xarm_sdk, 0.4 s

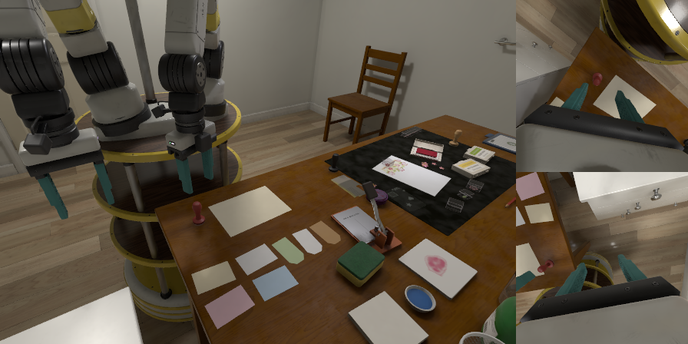R 459 -260 171, 0 0 -100, 3 -100 0, 71. L 433 -23 129, 0 1 -100, -42 91 1, 62. Camera 996 -189 527, -72 43 -55, 51 86 1
right.set_servo_cartesian([459.1, -260.5, 171.4, -179.8, 0.1, 1.8])
right.set_gripper_position(548)
left.set_servo_cartesian([433.4, -22.7, 128.7, 179.5, 0.1, -155.3])
left.set_gripper_position(479)

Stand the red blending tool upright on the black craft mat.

right.set_servo_cartesian([459.1, -260.2, 171.5, -179.8, 0.1, 1.8])
left.set_servo_cartesian([436.4, -35.6, 101.4, 179.9, 0.2, -155.3])
left.set_gripper_position(456)
